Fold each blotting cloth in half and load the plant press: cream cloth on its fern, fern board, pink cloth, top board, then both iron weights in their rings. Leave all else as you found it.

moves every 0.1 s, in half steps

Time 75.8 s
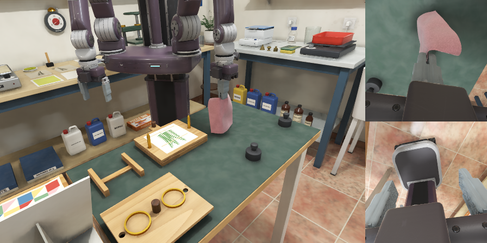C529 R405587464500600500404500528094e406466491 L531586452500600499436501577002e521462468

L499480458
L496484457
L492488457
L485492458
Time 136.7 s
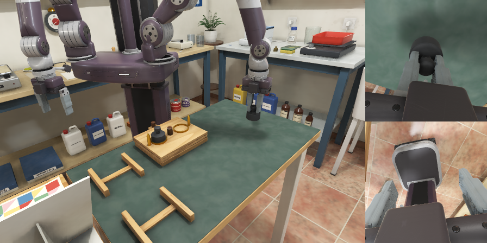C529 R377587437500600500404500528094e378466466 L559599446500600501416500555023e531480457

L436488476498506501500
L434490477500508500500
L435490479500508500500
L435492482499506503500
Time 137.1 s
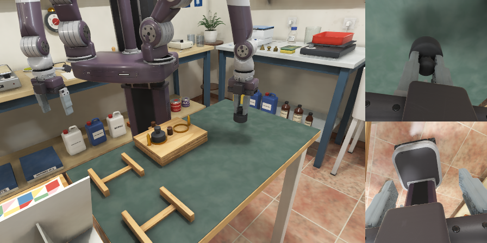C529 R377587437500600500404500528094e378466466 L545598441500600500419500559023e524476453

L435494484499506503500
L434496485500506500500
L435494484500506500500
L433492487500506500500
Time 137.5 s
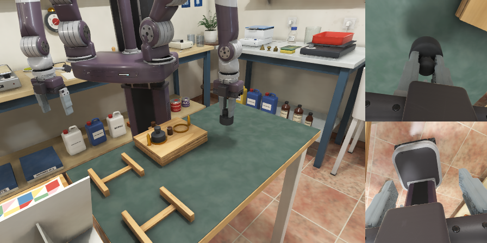C529 R377587437500600500404500528094e378466466 L532598438500600500422500562023e518473448

L434492489500506500500
L433494492498508501500
L433496492499508503500
Re499500498 L432500494501508502500e462500479
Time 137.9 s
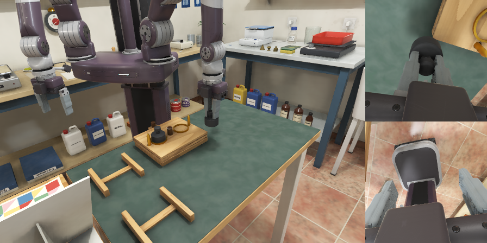C529 R377587437500600500404500528094e378466466 L517598435500600500425500567023e511471443

L430502495500508500500e459502474
Re498498496 L430500500500508500500e456502480
L434498507500508500500
L435502513500508500500
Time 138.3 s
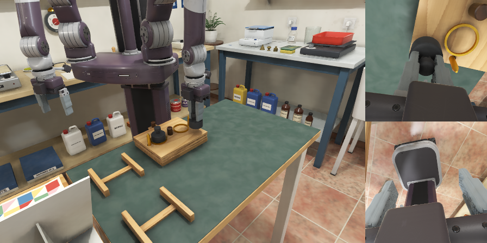C529 R377587437500600500404500528094e378466465 L503599435501600500430500571023e502472438

L435506522500508500500
L444510526501508502500
L456510527499506503500
L468508525
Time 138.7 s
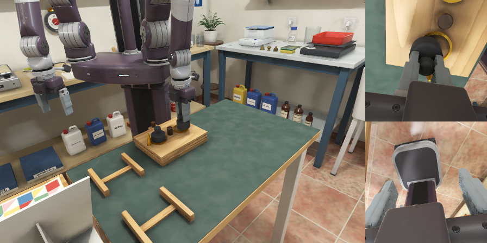C529 R377587437500600500404500528094e378466465 L492602440500600500433500574023e496475433

L479506520500502500500
L490502512
L496498506500502500500
hold
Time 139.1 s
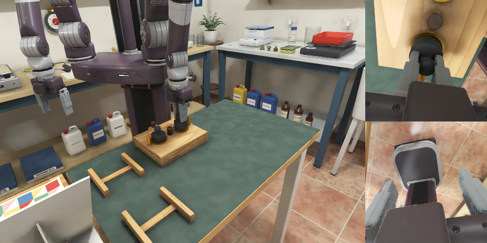C529 R377587437500600500404500528094e378466465 L490603442500600500434500575023e495477431

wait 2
L498496505
L498498505
L498498505e498502505
Le497502511
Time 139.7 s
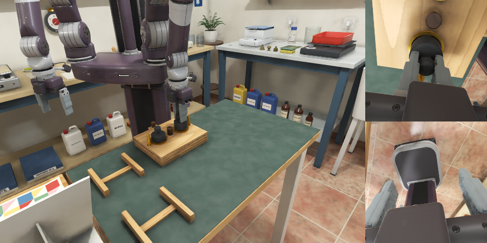C529 R377587437500600500404500528094e378466465 L490603443500600500434500575023e495477431

Re500500500 L497500504e495502512
Re498498496 L499502503e496506509
Re498500496 L499502503e496506506
L498502501
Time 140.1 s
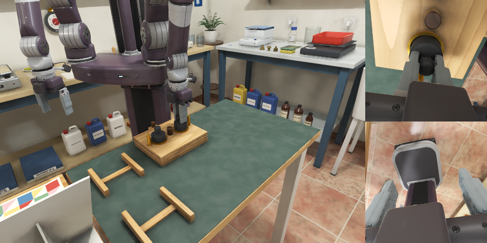C529 R377587437500600500404500528094e378466465 L490605443500600500434500575023e495478433

L498502501
L499502503
L499502503
L499502503
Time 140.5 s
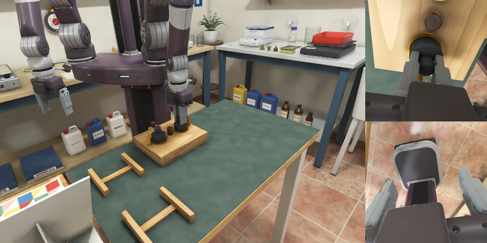C529 R377587437500600500404500528094e378466465 L490606443500600500434500575023e495480432

L499504503
L499494503
L500494504
hold
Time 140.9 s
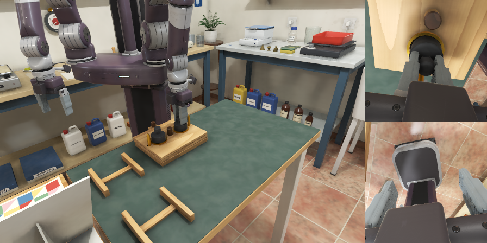C529 R377587437500600500404500528094e378466465 L490606443500600500434500575023e495480432

hold
hold
hold
L499498503
L499502503500500500514
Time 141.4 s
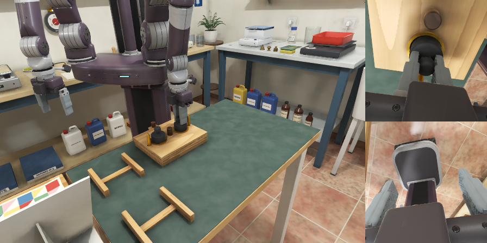C529 R377587437500600500404500528094e378466465 L490606443500600500434500575024e495480432

L499502503500500500508
hold
hold
L499498503500500500514
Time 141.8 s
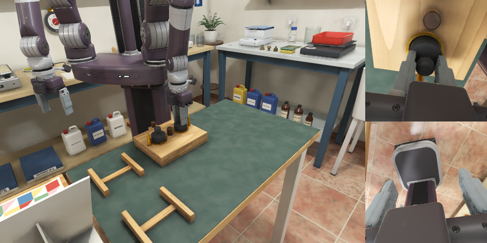C529 R377587437500600500404500528094e378466465 L490606443500600500434500575031e495480431

hold
L499496503
L499486503
L499476503500500500507
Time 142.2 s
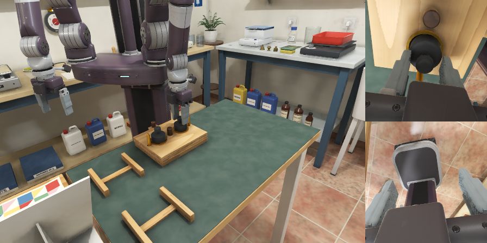C529 R377587437500600500404500528094e378466465 L490604443500600500434500575052e495479432

L498466501
L498458501500500500506
L503460501
L511464499500500500514
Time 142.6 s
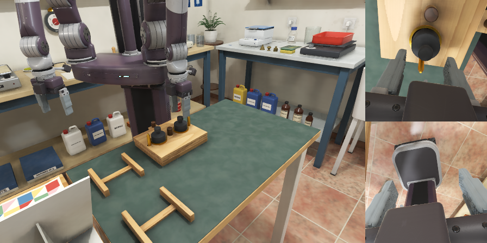C529 R377587437500600500404500528094e378466465 L490596443500600500434500575071e492470439

L521458496
L532450493500496500506
L546452492500494500500
L555460494500494500506
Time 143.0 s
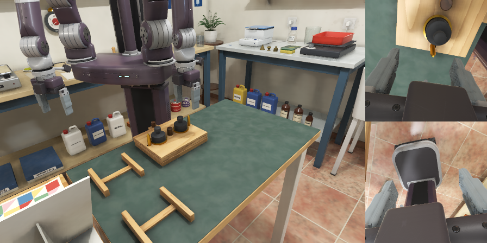C529 R377587437500600500404500528094e378466465 L498586441500600500432500573084e491461450

L563470495500492500500
L566476493500492500505
L567478495502492499500
L568480497502492499500
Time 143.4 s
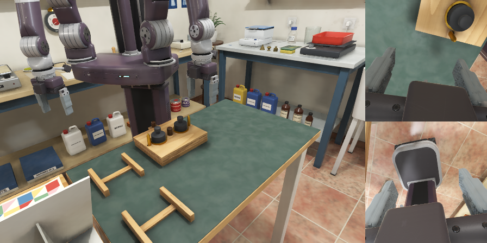C529 R377587437500600500404500528094e378466465 L512581440499600500428499569089e494459456

L566482502499492498500
L566482506499490498505
L560484512501490497500
L554486513501492497500
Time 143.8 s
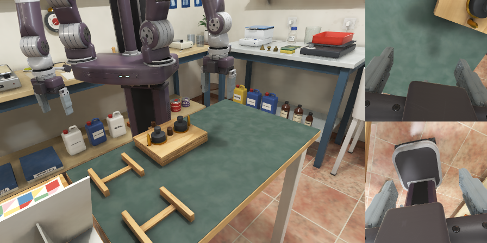C529 R377587437500600500404500528094e378466465 L525578441499600500423500564094e499459459

L541490510
L529494508502496499500
L514496506
L504498503
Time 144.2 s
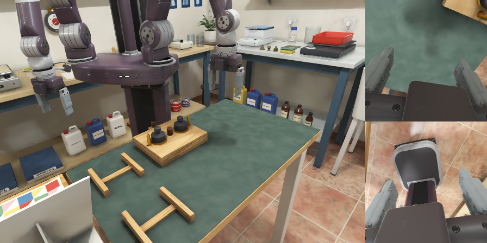C529 R377587437500600500404500528094e378466465 L531577443499600500422499562094e501459461

hold
hold
hold
hold
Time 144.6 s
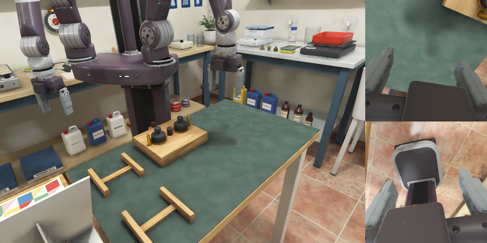C529 R377587437500600500404500528094e378466465 L531577443500600500422500562094e501459461

hold
hold
hold
hold
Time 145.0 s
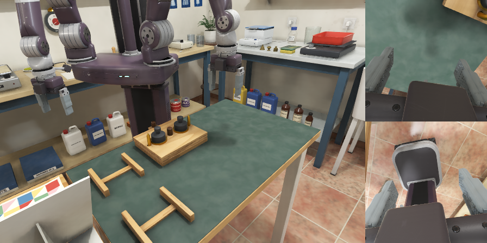C529 R377587437500600500404500528094e378466465 L531577443500600500422500562094e501459461

done
